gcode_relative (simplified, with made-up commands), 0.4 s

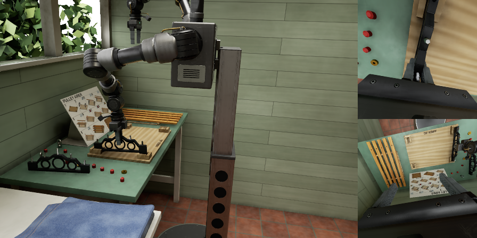R 431 -318 562, 0 0 -100, 0 100 0, 110. L 415 48 72, -6 0 -100, -6 -100 1, 16. Base. Camera -71 1398 642, 13 -95 -30, -99 -14 3

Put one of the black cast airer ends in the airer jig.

T2 G91 G1 X-1.6 Y0.1 Z-9.0 A0.2 B-1.6 C0.0 S1.5
